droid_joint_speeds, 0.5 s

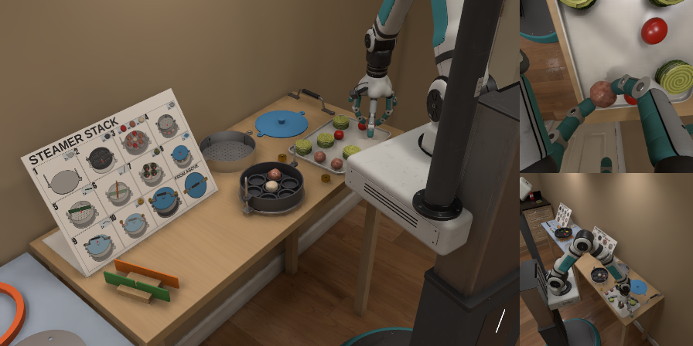R joints 23 29 120 0 31 22, 473 -173 953, 0 0 -100, 71 -71 0, 158, tips 0 -119 127, 21 -6 148, 67 93 131, -67 93 131, -21 -6 148. Torso joints 774. Base. Camera -522 874 1763, 68 -44 -58, -55 -83 -2

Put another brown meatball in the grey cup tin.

[-0.42, -0.47, 0.31, 0.00, 0.16, 1.01, 0.00, 0.000, 0.000, 0.000, 0.000, 0.000, 0.000, 0.000, 0.000, 0.000, 0.000, 0.000, 0.000, 0.000, 0.000, 0.000, 0.000, 0.000, 0.000, 0.000]
